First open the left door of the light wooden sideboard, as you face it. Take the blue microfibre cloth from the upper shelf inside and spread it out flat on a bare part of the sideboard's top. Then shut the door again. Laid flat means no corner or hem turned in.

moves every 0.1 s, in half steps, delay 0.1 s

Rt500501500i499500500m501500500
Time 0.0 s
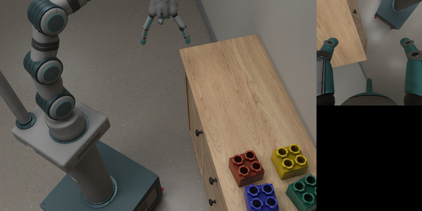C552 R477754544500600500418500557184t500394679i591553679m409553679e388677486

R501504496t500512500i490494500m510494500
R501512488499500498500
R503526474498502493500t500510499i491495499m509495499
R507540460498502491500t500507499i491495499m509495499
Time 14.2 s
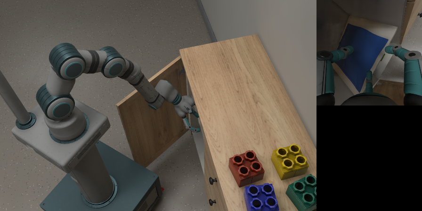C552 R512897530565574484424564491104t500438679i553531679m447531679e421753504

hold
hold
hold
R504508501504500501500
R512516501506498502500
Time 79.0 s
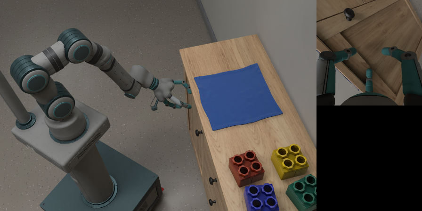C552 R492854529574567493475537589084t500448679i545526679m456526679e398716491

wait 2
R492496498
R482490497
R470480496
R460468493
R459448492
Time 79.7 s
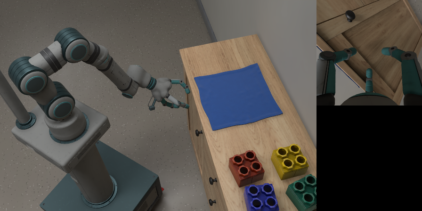C552 R487850528574567493475537589084t500448679i545526679m456526679e393711489

R460428493
R471408494
R481398495
R488404499
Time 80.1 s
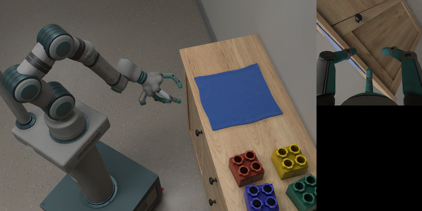C552 R479830526574567494475537590084t500448679i545526679m456526679e381698480

R490420497
R494442498
R498462499
R500482500
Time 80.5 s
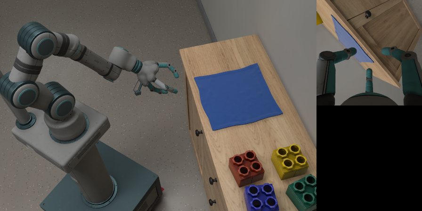C552 R477818526574567494475537590084t500448679i545526679m456526679e374692474

hold
R500500500
hold
hold
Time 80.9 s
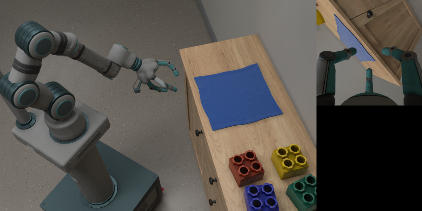C552 R477816526574567493475537589084t500448679i545526679m456526679e374691475

hold
hold
hold
hold
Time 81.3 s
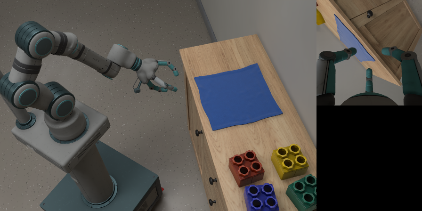C552 R477816526574567493475537589084t500448679i545526679m456526679e374691475

hold
hold
hold
hold
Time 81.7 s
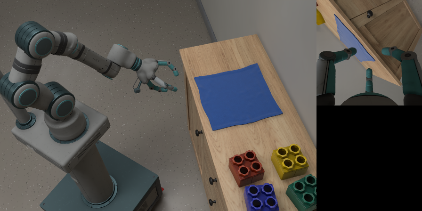C552 R477816526574567493475537589084t500448679i545526679m456526679e374691475

done
